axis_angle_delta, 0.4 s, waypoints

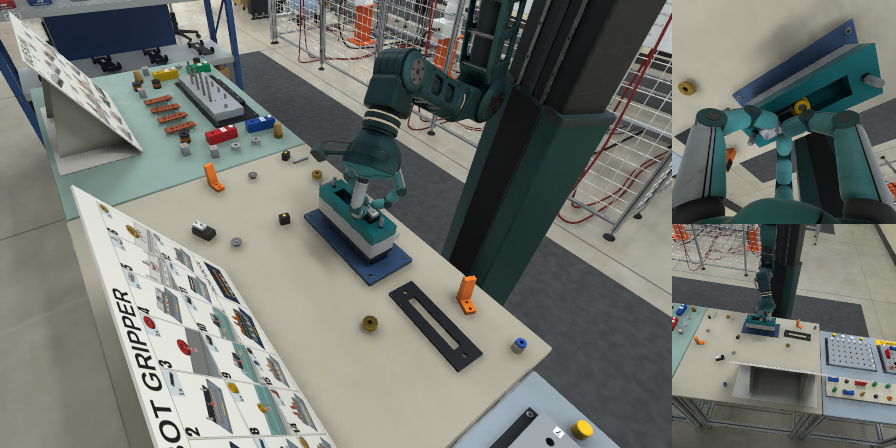R 286 151 104, 3 1 -100, -54 -84 -2, 10, tips 0 -17 137, 6 3 131, -14 8 136. Base. Camera 431 658 551, -13 -72 -68, -99 14 4

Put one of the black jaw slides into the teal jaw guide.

position: 0.1 0.0 -1.0; rotation: -0.25 0.97 0.00 0.5; gripper: 0.0; thumb: 0.0 0.7 -0.5; index: 0.0 0.0 0.0; middle: 1.0 -0.8 -0.8
base: 0.0 0.0 0.0
